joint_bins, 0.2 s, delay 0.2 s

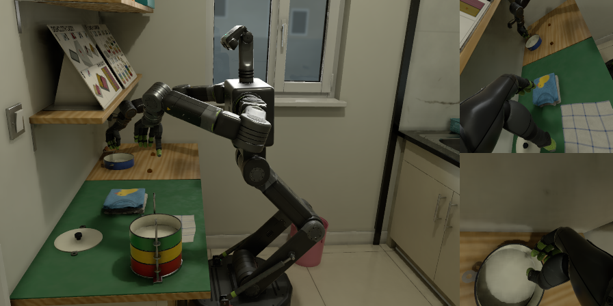R joints 82 45 -90 74 54 -69 77, 614 -350 90, -6 8 -99, 78 -62 -10, 22, tips 15 29 124, 21 65 125, 4 66 125, -13 66 122, -27 68 109. L joints 99 82 -79 107 121 -79 -43, 383 334 295, 0 0 -100, -35 94 0, 96, tips 15 12 123, 21 -106 124, 4 -106 125, -13 -107 122, -28 -104 102. Torso joints 276. Base. Camera 314 1629 700, -14 -94 -31, -99 14 3

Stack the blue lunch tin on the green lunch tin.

126 121 130 109 131 135 117 59 128 128 128 128 128 128 128 128 128 128 128 128 128 128 128 128 128 128 128 128 128 128 255 128 128 128 128 128 128 128 128 128 128 128 128 128 128 128 128 128 128 128
